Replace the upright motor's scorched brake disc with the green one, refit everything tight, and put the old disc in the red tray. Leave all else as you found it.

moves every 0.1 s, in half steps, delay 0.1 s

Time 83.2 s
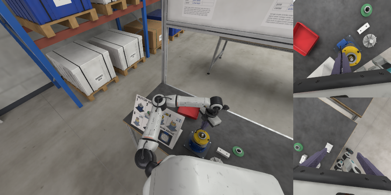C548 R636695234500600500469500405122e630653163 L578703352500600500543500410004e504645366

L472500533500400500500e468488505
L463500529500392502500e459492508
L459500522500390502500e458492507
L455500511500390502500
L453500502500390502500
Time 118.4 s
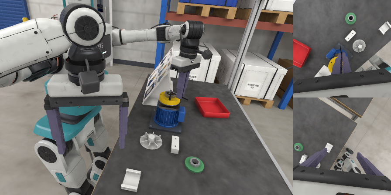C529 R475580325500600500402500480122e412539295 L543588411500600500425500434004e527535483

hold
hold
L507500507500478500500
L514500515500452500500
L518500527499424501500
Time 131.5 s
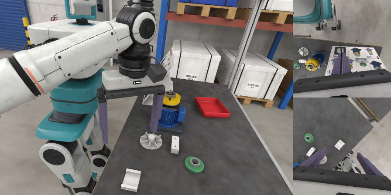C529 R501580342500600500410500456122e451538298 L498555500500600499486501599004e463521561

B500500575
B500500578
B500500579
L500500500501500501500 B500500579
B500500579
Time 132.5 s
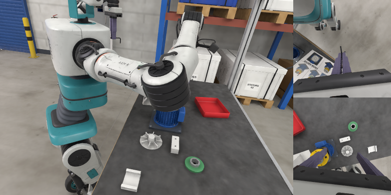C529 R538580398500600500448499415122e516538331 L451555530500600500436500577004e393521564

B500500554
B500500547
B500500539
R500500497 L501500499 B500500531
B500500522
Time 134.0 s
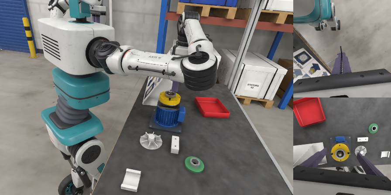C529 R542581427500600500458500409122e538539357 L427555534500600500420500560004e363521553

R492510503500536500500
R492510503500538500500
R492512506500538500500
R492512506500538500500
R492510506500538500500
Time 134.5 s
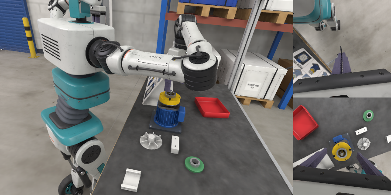C529 R540584429500600500432500427122e538539357 L427555534500600500420500560004e363521553

R492510503500536500500
R492510503500536500500
R492510506501538501500
R492512506501538501500
R493514505500534500500
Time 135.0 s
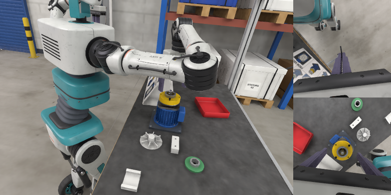C529 R537587430500600500409500460122e539539358 L427555534500600500420500560004e363521553

R494518503500530500500
R496524502500520500500
R497532500500512500500
R499542501
R499548501
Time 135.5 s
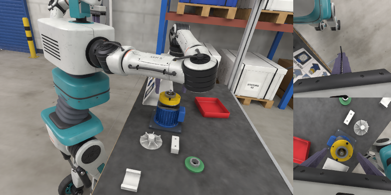C529 R536593431500600500402500479122e539540357 L427555534500600500420500560004e363521553

R500544500
R500534500
R500518500
R500506500
hold
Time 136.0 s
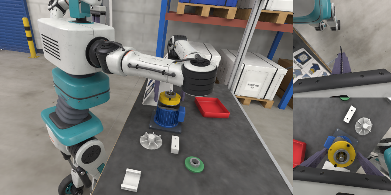C529 R536603431500600500402500479122e538543356 L427555534500600500420500560004e363521553

R500500500500500500460
R500498500500500500460
R500498500500500500460
hold
hold
R500500500500500500460
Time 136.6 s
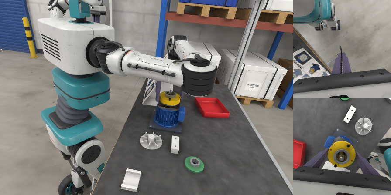C529 R536603431500600500402500480099e538543356 L427555534500600500420500560004e363521553

R497500500500500500490
R499500499500500500490
R499500499500500500490
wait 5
R497496500
R497492500
R497488500
R499486499
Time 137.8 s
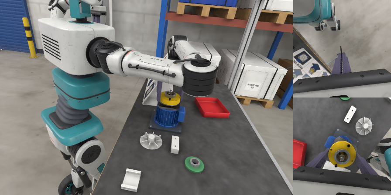C529 R536603431500600500402500480099e538543356 L428555534500600500420500560004e363521553

hold
R497486500
R497488500
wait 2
R497486500
R497482500
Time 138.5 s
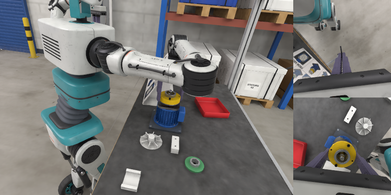C529 R536602431500600500402500480099e538543356 L428555534500600500420500560004e363521553

R497480500
R497480500
R497482500
hold
hold
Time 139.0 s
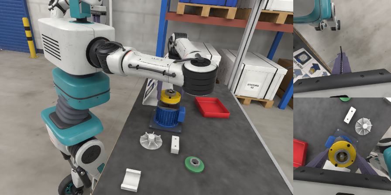C529 R536600431500600500402500480099e538542356 L428555534500600500420500560004e363521553

hold
R497480500
R497468500e500488503
R497454500e500480503
R499444501e502482504
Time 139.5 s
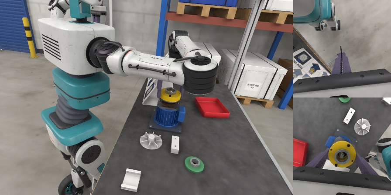C529 R536596431500600500402500480099e538540357 L427555534500600500420500560004e363521553

R501432501
R501434501
R499446501
R499462501
R500476500
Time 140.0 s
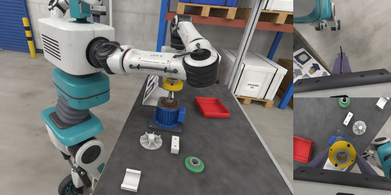C529 R536583431500600500402500479099e539537359 L427555534500600500420500560004e363521553

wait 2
R499492501
R500492500
R508492491
R520492481
R538492464
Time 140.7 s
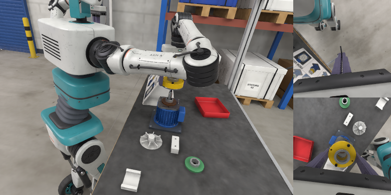C529 R538582429500600500402500479099e538538357 L427555534500600500420500560004e363521553

R551494449
R562504440
R565514437
R563528439
R558540445
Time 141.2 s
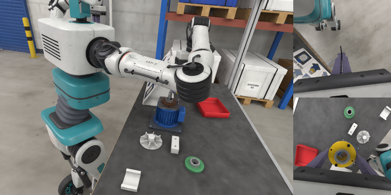C529 R554586414499600500402499479099e531546347 L427555534500600500420500560004e363521553

R550554451
R543564458
R536572466
R532576470e482514487
R528574474e488516492
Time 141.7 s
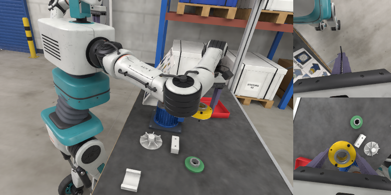C529 R567606402500600500402500480099e524551341 L428555534500600500420500560004e363521553

R524566479
R516548485
R508532491
R503522500
R501520501
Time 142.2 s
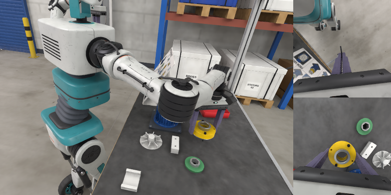C529 R572622397500600500402500480099e523552340 L428555534500600500420500560004e363521553

R500518500
R500518500
R500518500
R497518500
R499516501
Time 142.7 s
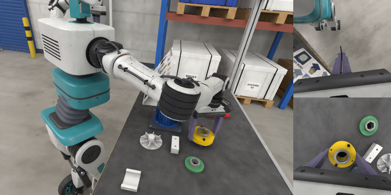C529 R572631397500600500402500480099e524551340 L428555534500600500420500560004e363521553

R499520501500500500519
R497512500
hold
hold
hold
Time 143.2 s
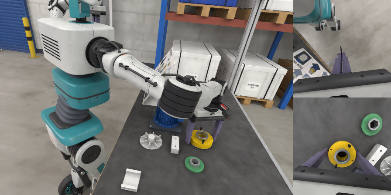C529 R572634397500600500402500479118e525551341 L427555534500600500420500560004e363521553

hold
hold
R500486500
R500466500
R497440503
R493420507
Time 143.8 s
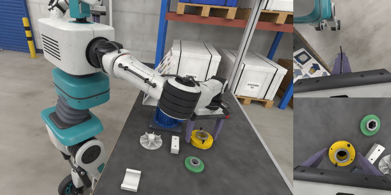C529 R572629397500600500402500480118e524551340 L427555534500600500420500560004e363521553

R480414519
R464416534
R451420545500502500500
R446424551500502500460
R443430554499502501460
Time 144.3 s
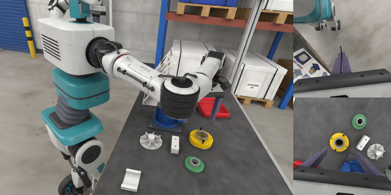C529 R563606405501600500402501481118e526550342 L427555534500600500420500560004e363521553

R441434557500502503460
R434446561
R430460566499502501460
R430468566499502501469
R437472561e532462548
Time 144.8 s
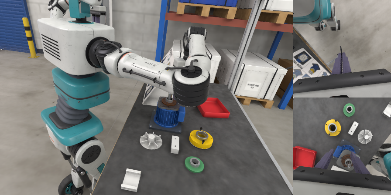C529 R545591422501600499402501482051e535543352 L427555534500600500420500560004e363521553

R453478546e523466537
R469486529501502501500e512478519
R484496512
hold
hold
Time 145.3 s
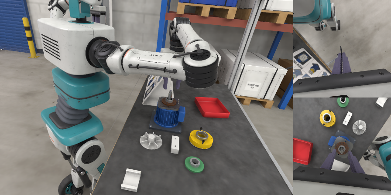C529 R536587431501600499401500483049e539537358 L427555534500600500420500560004e363521553

hold
R501500501501494501500
R501502501501488501500
R500506500500480500500
R500510500500472500500
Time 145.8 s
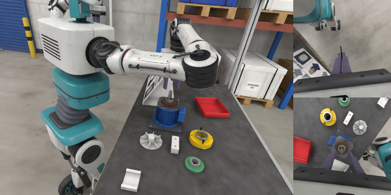C529 R536587431500600500402500479049e539538358 L427555534500600500420500560004e363521553

R500510500500468500500
R500510500500464500500
R501512501500464500500
R501512501500464500500
R500512500500464500500
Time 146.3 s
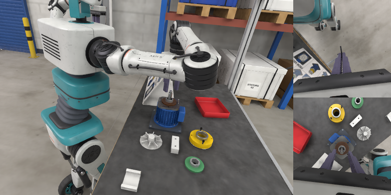C529 R536590431500600500415500447049e539539358 L427555534500600500420500560004e363521553

R500510500503464500500
R500510500503464500500
R500512500500464500500
R500512500500464500500
R500510503500464500500
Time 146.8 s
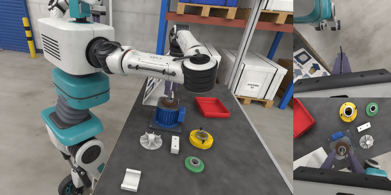C529 R536593431500600501439500421049e538540357 L427555534500600500420500560004e363521553

R500510500500466500500
R500512500500470500500
R500522500500480500500
R500532500500490500500
R500534500
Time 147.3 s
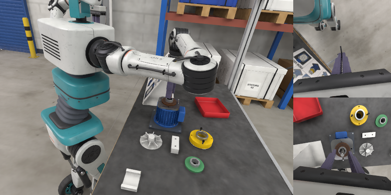C529 R536597431499600500461500408049e538541357 L427555534500600500420500560004e363521553

R500530500
R500516500
hold
R500500500
R500500500500500500460
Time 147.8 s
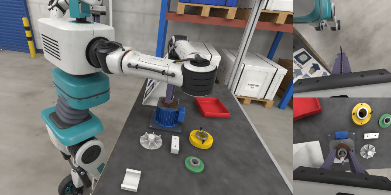C529 R536603431499600501462500407049e538543356 L427555534500600500420500560004e363521553

R500500500500500500460
R500500500500500500460
hold
R500500500500500500460
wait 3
R501488501
R500476500
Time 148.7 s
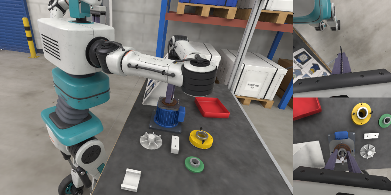C529 R536603431499600500462500407036e538543356 L427555534500600500420500560004e363521553

R500468500
R501460501
R500444500
R500434500e503476508
R500442500
